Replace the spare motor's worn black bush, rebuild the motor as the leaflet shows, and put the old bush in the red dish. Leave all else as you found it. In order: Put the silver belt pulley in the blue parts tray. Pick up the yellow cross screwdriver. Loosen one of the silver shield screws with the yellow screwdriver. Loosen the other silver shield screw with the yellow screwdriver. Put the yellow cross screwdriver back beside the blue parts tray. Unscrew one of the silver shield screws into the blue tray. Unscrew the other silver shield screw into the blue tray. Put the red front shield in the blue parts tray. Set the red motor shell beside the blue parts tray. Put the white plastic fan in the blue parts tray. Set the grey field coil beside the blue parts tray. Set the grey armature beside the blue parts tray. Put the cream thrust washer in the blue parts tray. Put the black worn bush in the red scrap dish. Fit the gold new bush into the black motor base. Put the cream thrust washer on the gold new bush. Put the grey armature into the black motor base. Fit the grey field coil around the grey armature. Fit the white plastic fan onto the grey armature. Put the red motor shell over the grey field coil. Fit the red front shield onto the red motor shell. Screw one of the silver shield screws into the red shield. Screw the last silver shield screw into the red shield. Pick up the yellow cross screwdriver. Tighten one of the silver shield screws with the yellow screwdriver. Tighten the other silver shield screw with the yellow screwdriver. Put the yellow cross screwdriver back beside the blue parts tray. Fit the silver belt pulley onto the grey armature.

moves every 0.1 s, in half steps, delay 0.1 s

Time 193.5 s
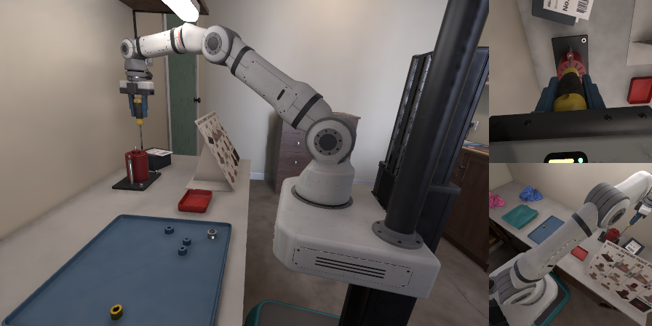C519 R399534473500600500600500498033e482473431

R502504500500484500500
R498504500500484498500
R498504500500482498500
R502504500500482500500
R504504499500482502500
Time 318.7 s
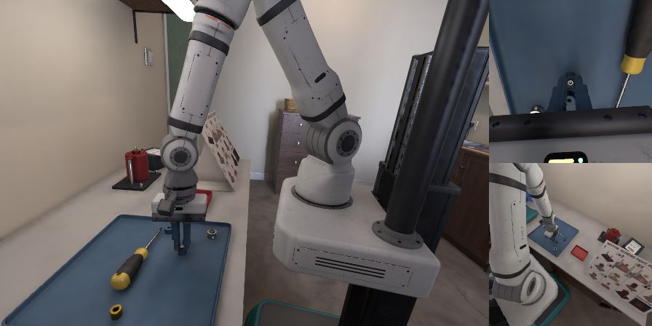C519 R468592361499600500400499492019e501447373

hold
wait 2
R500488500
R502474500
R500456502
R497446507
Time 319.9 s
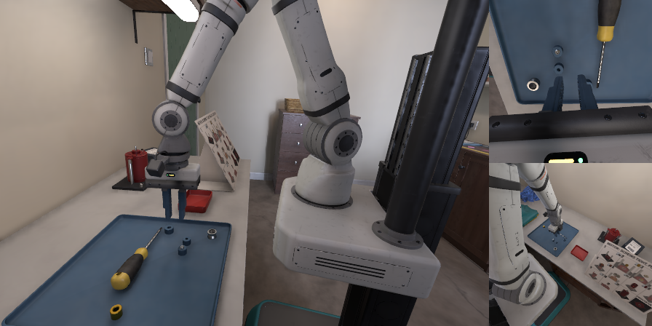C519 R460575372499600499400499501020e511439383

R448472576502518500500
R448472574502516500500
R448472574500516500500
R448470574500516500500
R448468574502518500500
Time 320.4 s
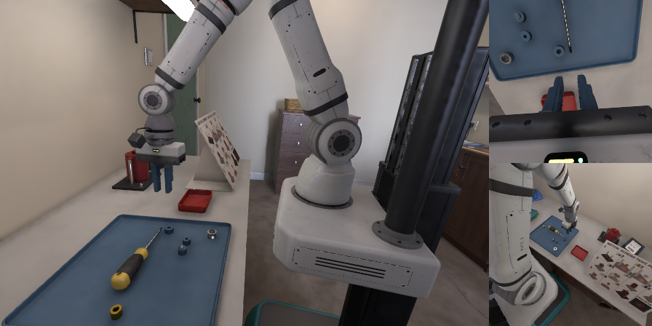C519 R447568391500600499401500516020e509439392

R450466574502516500500
R450468576500516500500
R448470576500516502500
R448474574502518502500
R451478578502518500500
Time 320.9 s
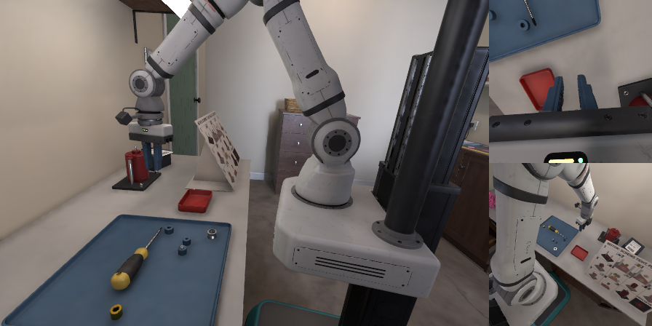C519 R434560410499600500405499530020e505442400

R454480583500516500500
R456484587500516500500
R458488586500516500500
R460492586502516500500
R460494588502516502500
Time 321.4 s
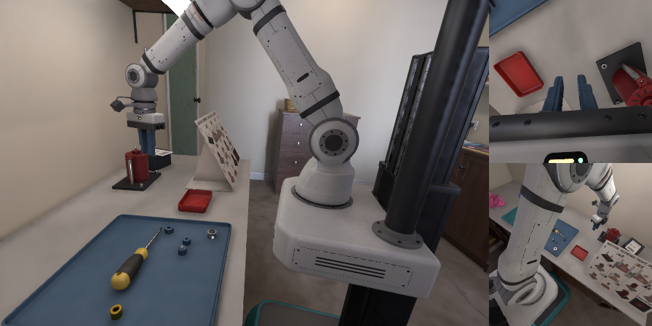C519 R423556432500600500410500544020e498448410

R459492590500516502500
R459492590500514500500
R461492592500514500500
R465492589502516500500
R466492585502516502500
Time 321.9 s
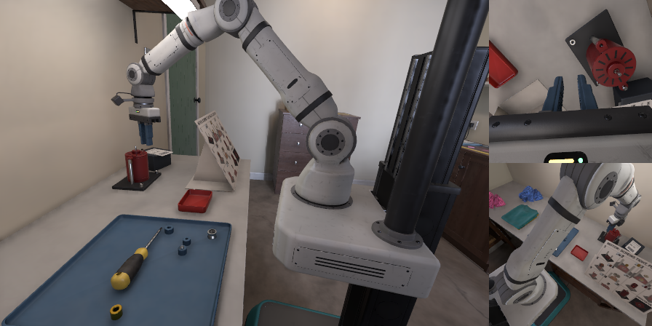C519 R413554455500600500417500555020e491457421

R465494579500514502500
R470496570500512500500
R474496563500510500500
R478502548502508502500
R478510536500506502500
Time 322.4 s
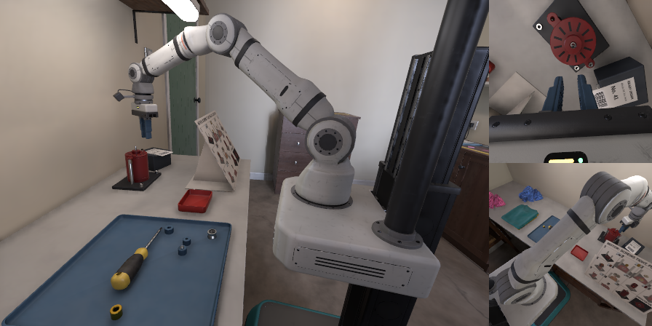C519 R405553472499600500423499564020e485468430

R479522520500504500500
R480528512
R482532503
R484530501
R488526500
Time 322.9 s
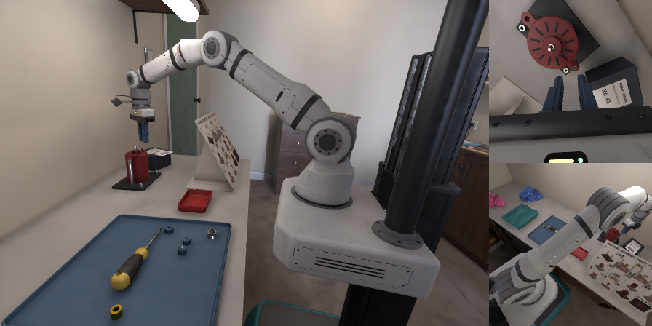C519 R400560475500600500424500565020e480477433

R490518502
R496510501
hold
hold
hold
hold
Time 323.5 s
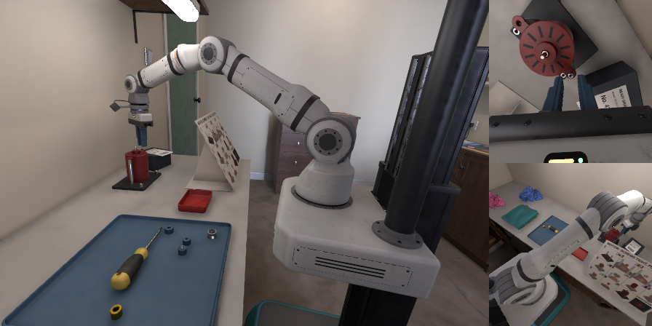C519 R399563475500600500424500565020e479479434

R500500500500500500497
R500504500
R500508498
R498512498
R498512498
R498512498
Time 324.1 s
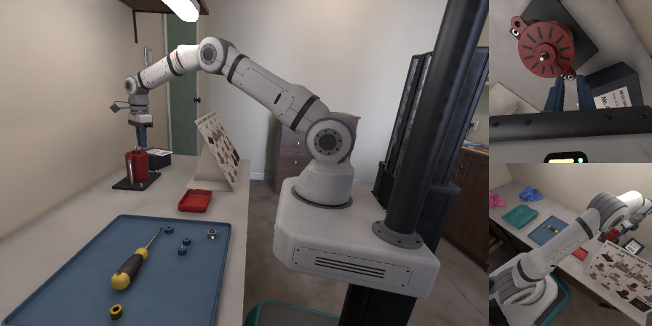C519 R399565475500600500424500565017e478480434

R500512498
R500510498
hold
hold
hold
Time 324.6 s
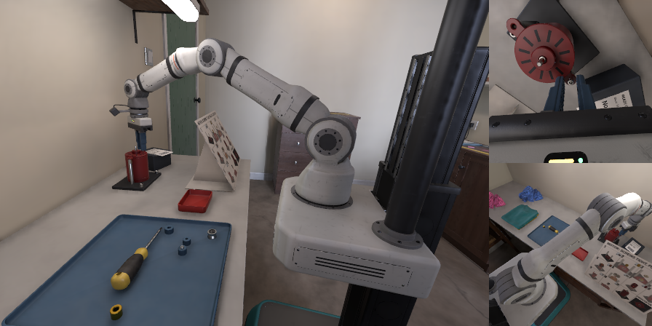C519 R398567474500600500424500565017e478481434

R500500500500500500495
hold
hold
R500498500500500500497
hold
R500498500500500500497
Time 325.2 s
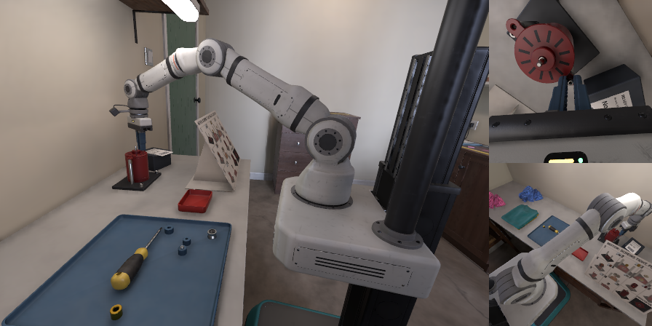C519 R398567474500600500424500565009e478481434

hold
hold
hold
hold
hold
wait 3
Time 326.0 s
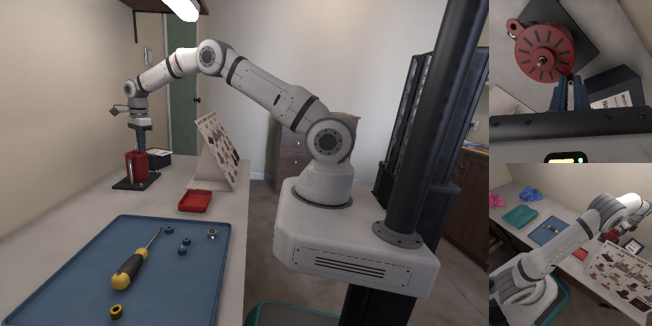C519 R398567474500600500424500565008e478481434

hold
hold
hold
hold
hold
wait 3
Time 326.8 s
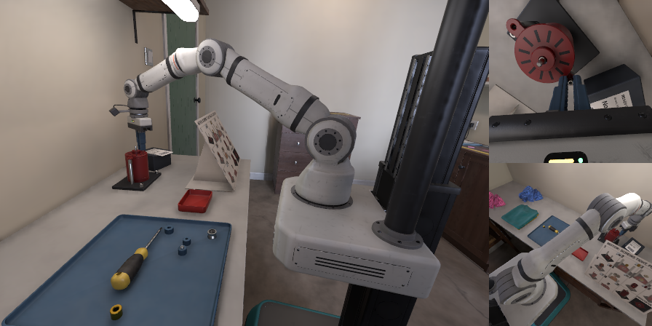C519 R398567474500600500424500565008e478481434

hold
R500498500500496502500
R500498500500484502500
R500498500500472500500
R500498500500468500500
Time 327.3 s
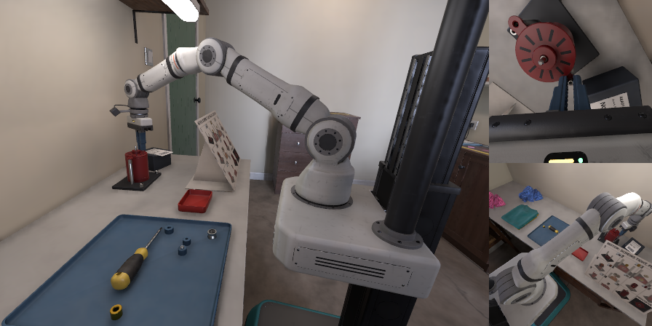C519 R398567474499600500418499557008e478481434

R500498500500468500500
R500500500500466500500
R500500500500466500500
R500500500500466500500
R500500502500468500500
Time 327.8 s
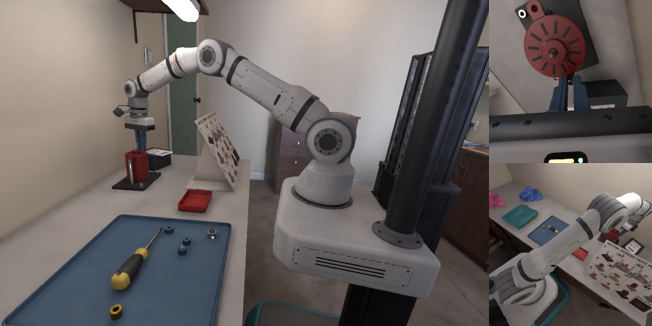C519 R398567474499600500405500531008e478481434

R500500502500468500500
R500498500500468500500
R500498500500468500500
R500498500500468500500
R500498502500466502500
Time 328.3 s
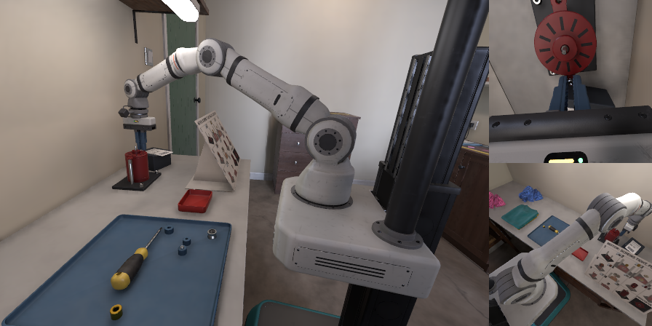C519 R398567474500600499400500503008e478481434

R500498502500466502500
R500500502500468500500
R500500500502468500500
R502500500502468500500
R500500500500472500500
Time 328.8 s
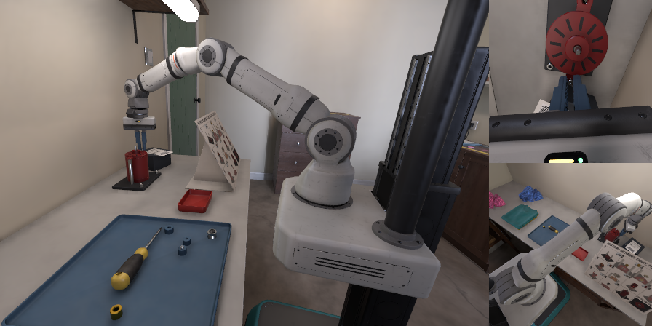C519 R398567474499600500404499474008e478480433

R500500500500484500500
hold
hold
R500500500500500500507
hold
hold
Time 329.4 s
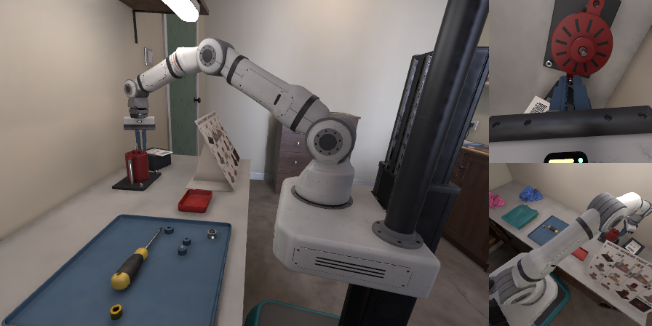C519 R398567474500600500406499467011e478480433

hold
hold
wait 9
R500498500500510500500
R500498500500534500500
R500500500500554500500
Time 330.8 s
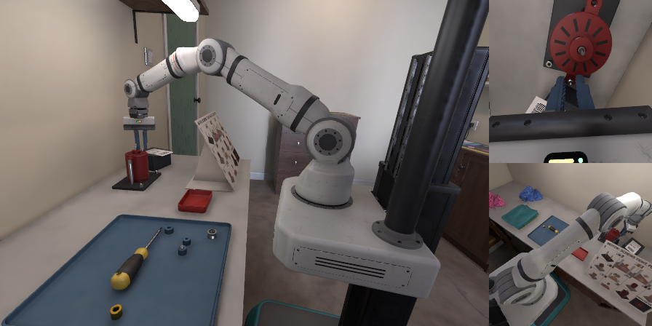C519 R398567474500600500403500476015e478480433

R500500500500564500500
R500500502500566500500
R502500502500566500500
R502500502500566500500
R500498500500566500500
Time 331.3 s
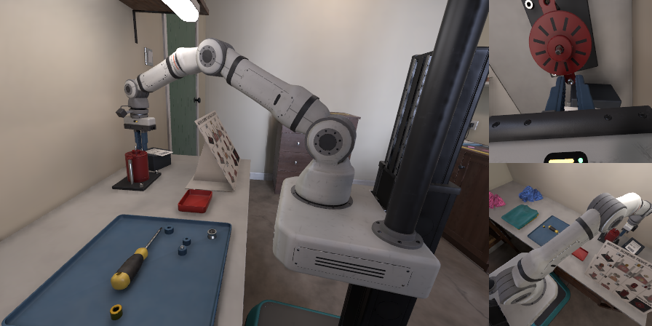C519 R399567475500600500405499533015e478481434

R500498500500566500500
R500500498500566500500
R500500498500566500500
R500500500500566500500
R500500500500566500500
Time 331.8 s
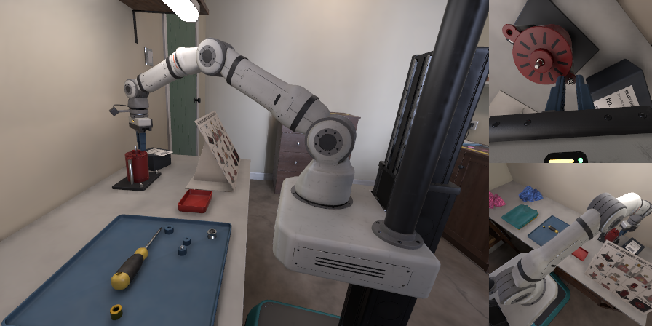C519 R399567474500600501439499579015e478481434

R500500500500566500500
R500498500500566500500
R502498500500566500500
R502498500500566500500
R500500500500566500500
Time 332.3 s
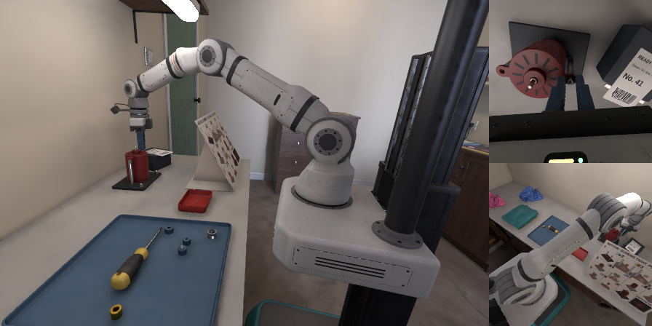C519 R399567474500600501493499600015e478481434

R500500500500566500500
R500500500500566500500
R502498500500564500500
R502500500500564500500
R500500500500566500500
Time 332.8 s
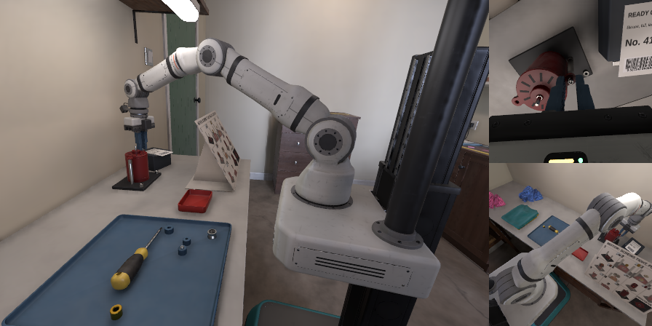C519 R399567474500600501548499588015e478481434

R500500500500566500500
R500498500500566500500
R500500500500566500500
R500500500500566502500
R500500500500556502500
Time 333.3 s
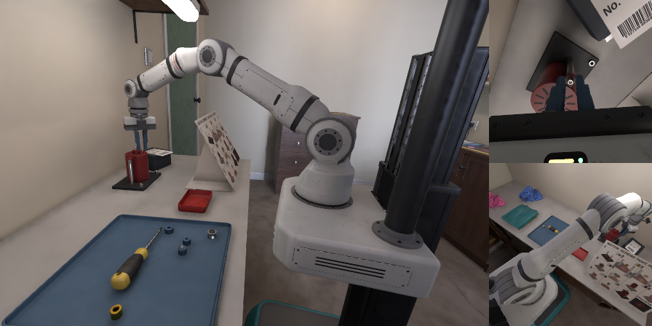C519 R399567473501600500589499546015e478481434

R500498500500532500500
hold
hold
hold
hold
hold
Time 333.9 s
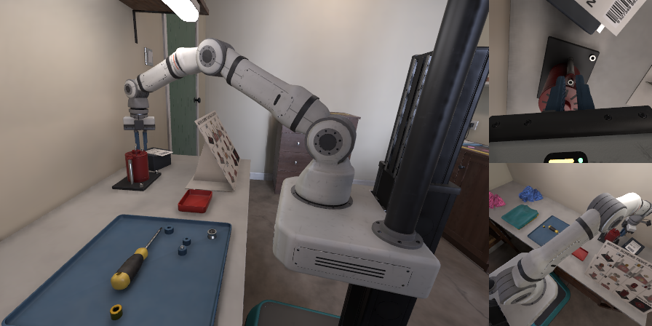C519 R399567473501600500594499533015e478481434

hold
R500498502500500500495
hold
R502500500
R502500498500500500497
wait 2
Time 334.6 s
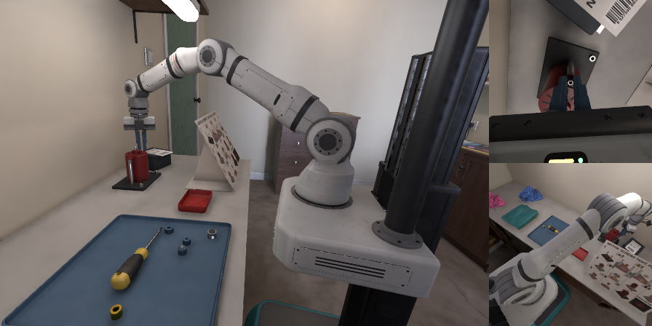C519 R399567473501600501594499533008e478481434

R500500500
hold
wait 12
R500500500500490500500
R500500500500460500500
R500500500500434500500
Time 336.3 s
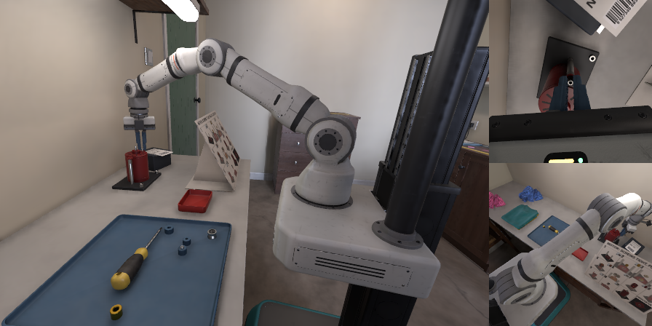C519 R399567473501600500592499538008e478481434

R500500500500424500500
R500500500500422500500
R500500500500422500500
R500500500500422500500
R500500500500422500500
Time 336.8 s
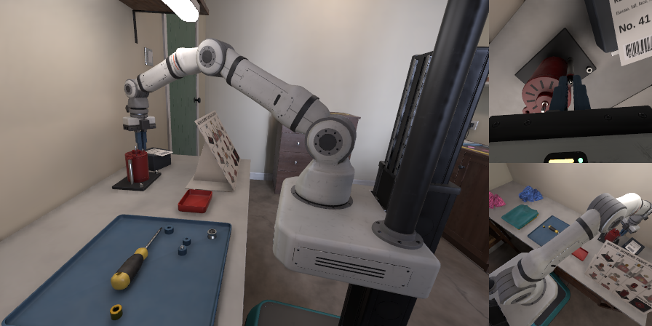C519 R399567474500600501549499587008e478481434

R500500500500420500500
R500500500500420500500
R500500500500422500500
R502500500500422500500
R502500500500422500500
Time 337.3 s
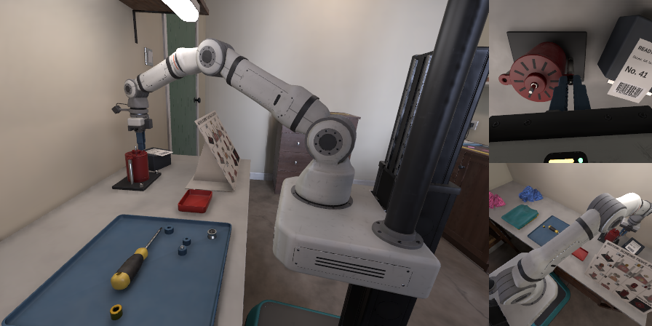C519 R399567474500600501482499598008e478481434

R502500500500422500500
R502500500500422500500
R500500500500422500500
R500500500500422500500
R500500500500422500500
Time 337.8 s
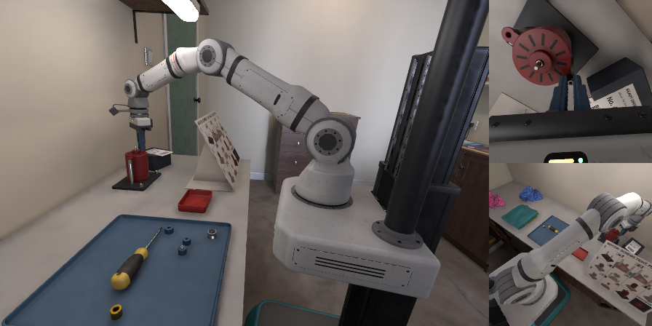C519 R398567475499600500423499564008e478481434

R502500498500422500500
R502500498500422500500
R500500500500420500500
R500500500500420500500
R500500500500422500500
